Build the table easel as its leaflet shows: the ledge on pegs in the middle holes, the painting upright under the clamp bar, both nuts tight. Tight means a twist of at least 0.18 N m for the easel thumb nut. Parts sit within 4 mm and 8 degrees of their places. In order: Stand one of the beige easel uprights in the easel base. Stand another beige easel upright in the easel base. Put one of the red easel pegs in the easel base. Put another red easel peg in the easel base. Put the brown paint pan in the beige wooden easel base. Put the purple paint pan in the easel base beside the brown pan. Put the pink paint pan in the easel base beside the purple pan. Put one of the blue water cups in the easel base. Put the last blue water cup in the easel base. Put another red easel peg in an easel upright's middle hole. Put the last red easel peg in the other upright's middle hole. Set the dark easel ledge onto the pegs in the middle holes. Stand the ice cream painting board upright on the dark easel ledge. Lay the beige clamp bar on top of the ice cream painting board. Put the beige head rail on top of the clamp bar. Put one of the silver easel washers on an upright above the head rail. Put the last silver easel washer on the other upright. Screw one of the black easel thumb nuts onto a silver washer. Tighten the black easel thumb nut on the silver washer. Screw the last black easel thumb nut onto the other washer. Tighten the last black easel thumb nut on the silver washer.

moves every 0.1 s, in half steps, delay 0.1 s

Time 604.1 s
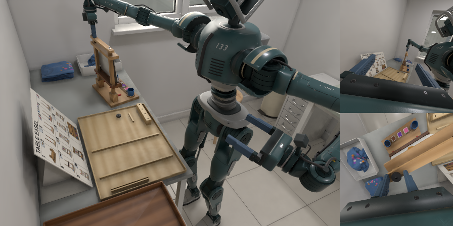C538 R400633592503600500544499410038e470602591 L553609379423487562562500578110e649600394

hold
hold
hold
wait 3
R500500500500500500496
hold
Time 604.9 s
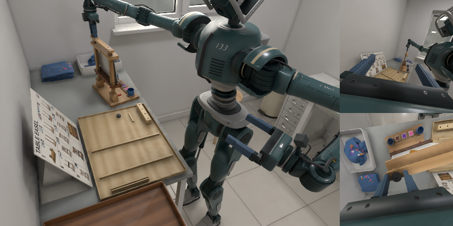C538 R400633592503600500553499415038e471602591 L553609379423487562562500578110e649600394

R500500500500500500496
R500500500500500500496
hold
R500500500500500500496
hold
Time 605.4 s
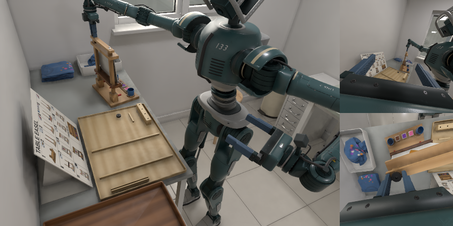C538 R400633592503600500553499416026e471602591 L553609379423487562562500578110e649600394

R500500500500500500496
hold
R500500500500500500496
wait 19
R500500500500508500500
R500500500500536500500
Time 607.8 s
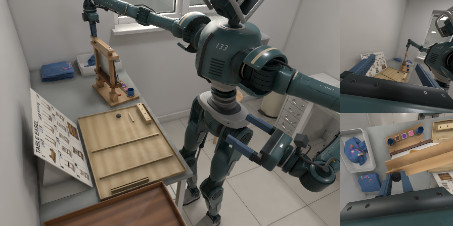C538 R400633592503600500553499416024e471602591 L553609379423487562562500578110e649600394

R500500500500566500500
R500500500500580500500
R500500500502582500500
R500500500502582500500
R500500498502582500500
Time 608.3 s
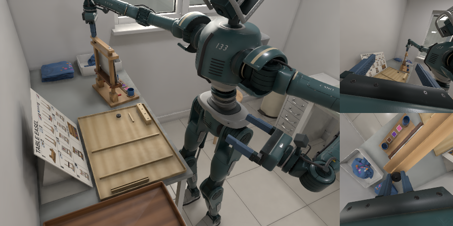C538 R400633592502600499495499400024e471602591 L553609379423487562562500578110e649600394

R500500500500582498500
R500500500500582498500
R500500500502584500500
R500500500502584500500
R500500500502582498500
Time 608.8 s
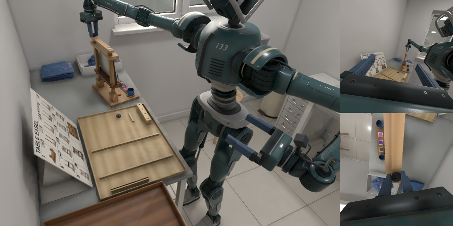C538 R401633592502600498433500425024e470603590 L553609379423487562562500578110e649600394

R500500500500582498500
R500500500500582498500
R500500500500582500500
R500500500502582498500
R498500500502582498500
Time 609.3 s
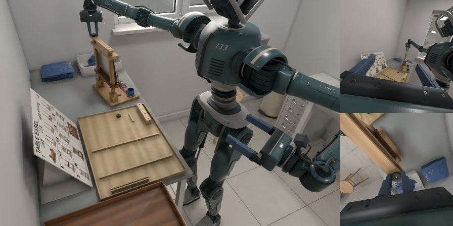C538 R401633591501600497400500490024e470603590 L553609379423487562562500578110e649600394

R498500500500582498500
R500500500500582500500
R500500500502582500500
R500500500502582500500
R500500500500576500500
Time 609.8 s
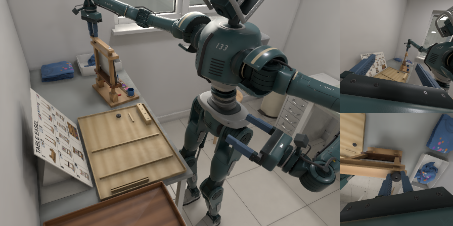C538 R401633590500600498420501561024e470604590 L553609379423487562562500578110e649600394

R500500500500546500500
R500500500500516500500
hold
hold
R500500500500500500515
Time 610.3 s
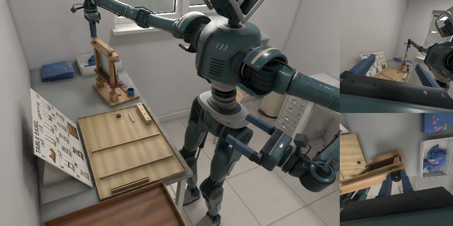C538 R401633590499600499446501584024e470605590 L553609379423487562562500578110e649600394

R500500500500500500514
hold
hold
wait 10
R500500500500494500500
R500500500500472500500
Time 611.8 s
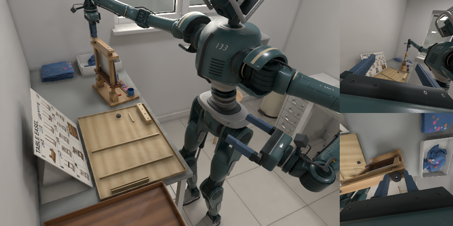C538 R401633590499600499446501584038e470605590 L553609379423487562562500578110e649600394

R500500500500450500500
R500500500500438500500
R500500502498436500500
R500500502498436500500
R500500500500436502500
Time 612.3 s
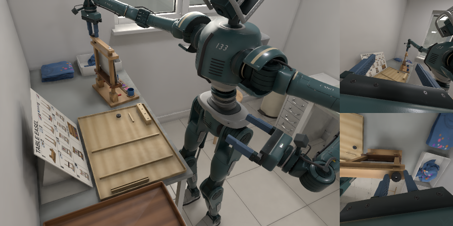C538 R401633590500600498413501550038e470604590 L553609379423487562562500578110e649600394

R500500500500436502500
R502500500500436500500
R502500500500436500500
R500500500500436500500
R500500502498438500500
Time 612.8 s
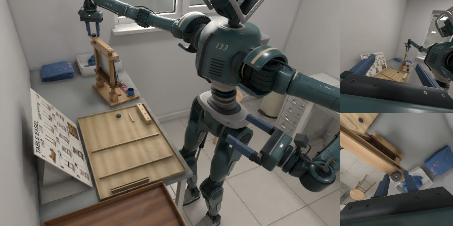C538 R401633591501600498400501500038e470604590 L553609379423487562562500578110e649600394

R500500500498436500500
R500500500500436502500
R500500500500436502500
R500500500500436500500
R500498500500436500500
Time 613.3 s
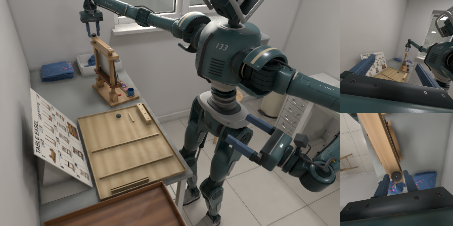C538 R401633592502600498420500440038e470603590 L553609379423487562562500578110e649600394

R500500500500436500500
R500500500498438500500
R500500500498438500500
R500500500500436502500
R500500500500436502500
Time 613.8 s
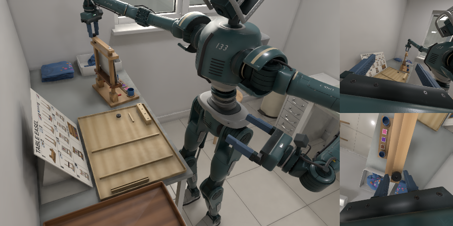C538 R401633592503600498460499408038e470603590 L553609379423487562562500578110e649600394

R500500500500436500500
R500500500500436500500
R500500500500436500500
R500500500498438500500
R500500500498436500500
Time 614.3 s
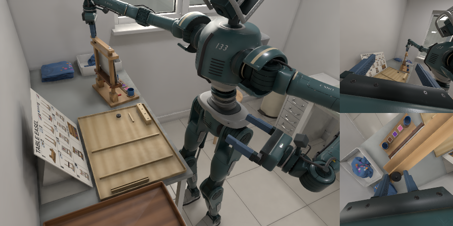C538 R400633592503600500518499402038e470602590 L553609379423487562562500578110e649600394

R500500500500442500500
R500500500500466500500
R500500500500488500500
hold
hold
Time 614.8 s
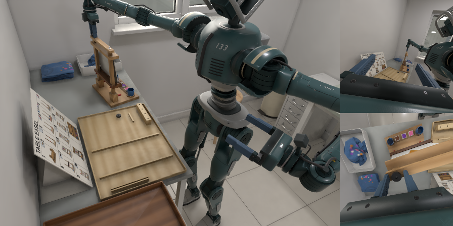C538 R399633592503600500554499416038e470602590 L553609379423487562562500578110e649600394

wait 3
R500500500500500500496
hold
R500500500500500500496
hold
R500500500500500500496
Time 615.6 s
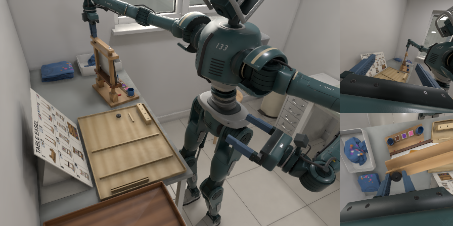C538 R399633592503600500554499416030e470602590 L553609379423487562562500578110e649600394

hold
R500500500500500500496
hold
R500500500500500500496
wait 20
R500500500500508500500
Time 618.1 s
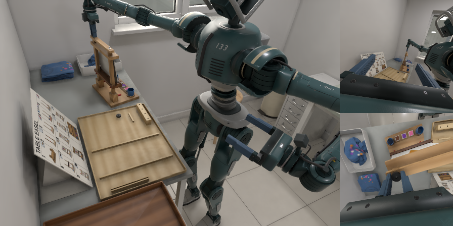C538 R399633592503600500554499416024e470602590 L553609379423487562562500578110e649600394

R500500500500536500500
R500500500500566500500
R500500500500580500500
R500500500500582500500
R500500500502582500500
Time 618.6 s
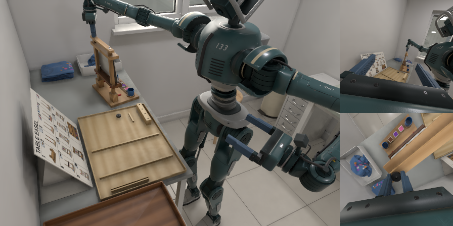C538 R400633592503600499502498400024e470602590 L553609379423487562562500578110e649600394

R500500500502582498500
R500500500502582498500
R498500500502582500500
R500500500502582500500
R500500502500582500500
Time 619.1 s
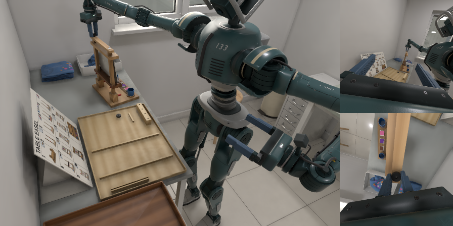C538 R401633592502600498434500425024e470603590 L553609379423487562562500578110e649600394

R500500502500582500500
R500500502500584498500
R500500500502584498500
R500500498502582498506
R500500500500578500500
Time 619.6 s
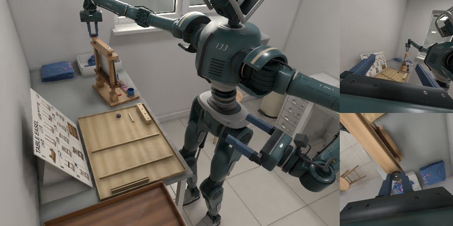C538 R401633591501600498402500483024e470603590 L553609379423487562562500578110e649600394

R500500500500560500500
R500500500500540500500
R500500500500530498500
R500500500500528500500
R500500500500528500500
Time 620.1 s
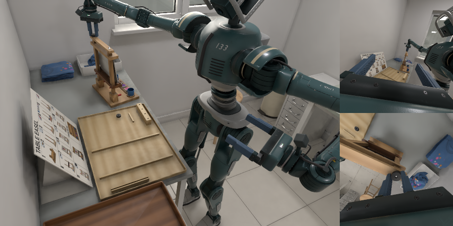C538 R401633591500600497404501526024e470604590 L553609379423487562562500578110e649600394

R500500500500526500500
R500500500500526500500
R500500500500528500500
R500500500500534500500
R500500500500552498500
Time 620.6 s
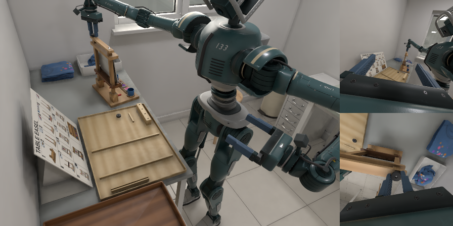C538 R401633590499600498415501552024e470604590 L553609379423487562562500578110e649600394

R500500500502572498500
R500500500502574500500
R500500500500546500500
hold
hold
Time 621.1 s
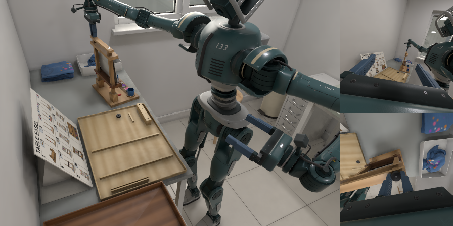C538 R401633590499600499446501584024e470605590 L553609379423487562562500578110e649600394

R500500500500500500514
hold
hold
hold
hold
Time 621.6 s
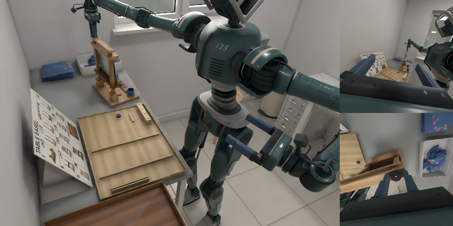C538 R401633590499600498446501584038e470605590 L553609379423487562562500578110e649600394

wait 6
R500500500500494500500
R500500500500472500500
R500500500500448500500
R500500500500438500500
R500500500500436500500
R500500500498436500500
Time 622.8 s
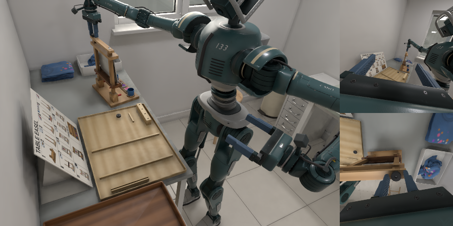C538 R401633590500600498423501564038e470604590 L553609379423487562562500578110e649600394

R500500500498442500500
R500500500500464502500
hold
R500500500
hold
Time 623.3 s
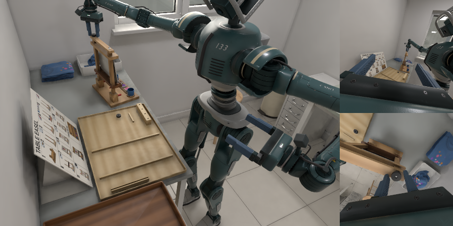C538 R401633591500600498404500529038e470604590 L553609379423487562562500578110e649600394

hold
hold
R500500500
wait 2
R500500500500500498462
hold
R500500500500500500500
hold
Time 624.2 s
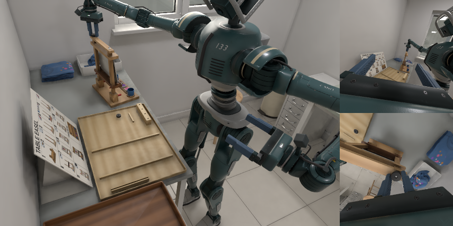C538 R401633591500600498404501529024e470604590 L553609379423487562562500578110e649600394

hold
hold
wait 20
R500500500500502500500
R500500500500510500500
R500500500500518500500
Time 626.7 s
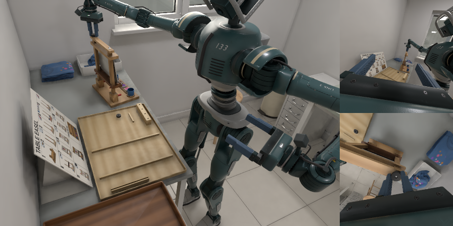C538 R401633591500600498405501530024e470604590 L553609379423487562562500578110e649600394

R500500500500522500500
R500500500500522500500
R500500500500522500500
R500500500500522500500
R500500500500518500500
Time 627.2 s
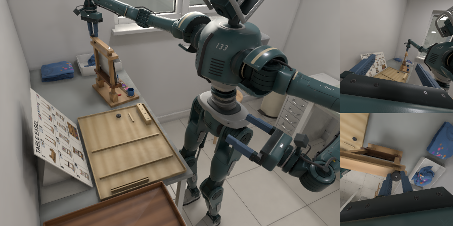C538 R401633590499600498412501547023e470604590 L553609379423487562562500578110e649600394

R500500500500512500500
R500500500500510498500
R500500500500500500500
hold
hold
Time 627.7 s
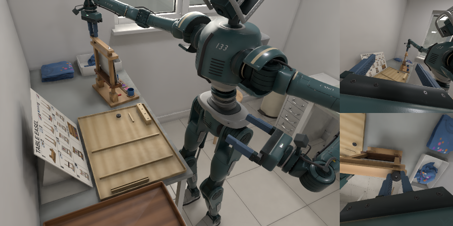C538 R401633590499600498415501553023e470604590 L553609379423487562562500578110e649600394

hold
hold
R500500500500500500515
hold
hold
hold
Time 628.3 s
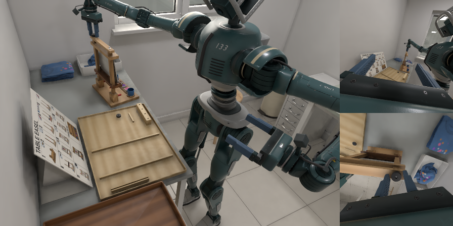C538 R401633590500600498415501553038e470604590 L553609379423487562562500578110e649600394

hold
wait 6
R500478500500498500500
R500458498502494502500
R504452484502482502500e496478500
R510462470502472500500e506474508 Le502500500
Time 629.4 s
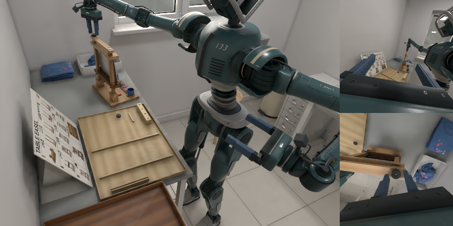C538 R401627590499600498413500550038e470602589 L553609379423487562562500578110e649600394

R514478466502468500500
R516494464500466500500
R518500462500464498500
R516498458500464500500
R518500454500466500500
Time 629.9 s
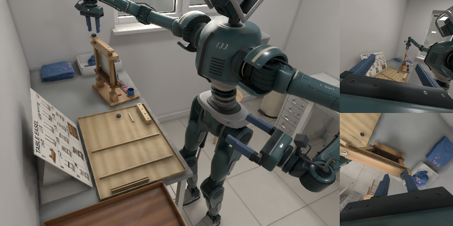C538 R405623581499600499402499521038e472600592 L553609379422487562562500578110e649601394

R522502452500466500500
R524502450498464500500
R524502448498464498500
R522500448500466498500
R520502448500466500503
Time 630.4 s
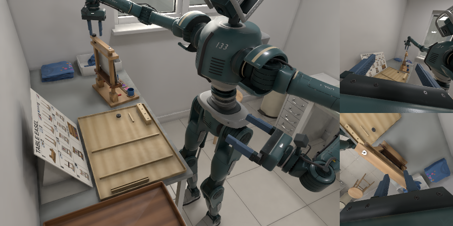C538 R411624568500600499401500489038e473601593 L553609379423487562562500578110e649601394

R520502448500464500500
R522502450500464500495
R522502450498466500500
R522502450498466500500
R524502448500464498500
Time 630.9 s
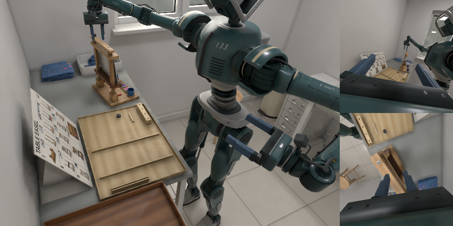C538 R416624557499600499408499461036e473602593 L553609379423487562562500578110e649601394

R524502448500464498500e492494494
R524502448500466500500
R524502448500466500500
R522504448500464500503
R522504448498466500500e488496486 Le502500500
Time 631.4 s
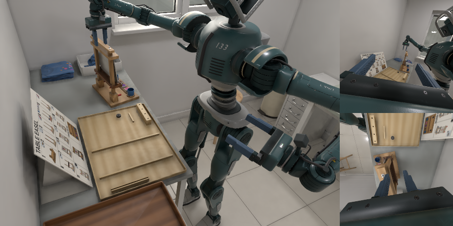C538 R423625542500600499427500431036e469602589 L553609379423487562562500578110e649601394

R520502452498470500496
R516502460500474500500
R512502470500480500500e492492490 Le502500500
R510500480500486498500
R506498490
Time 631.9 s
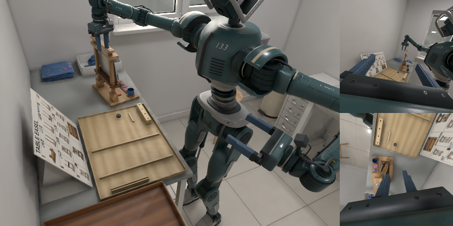C538 R427626532500600499445499417034e467601587 L553609379423487562562500578110e649601394

R502500496500498500500
hold
hold
hold
B498505500
B496513500
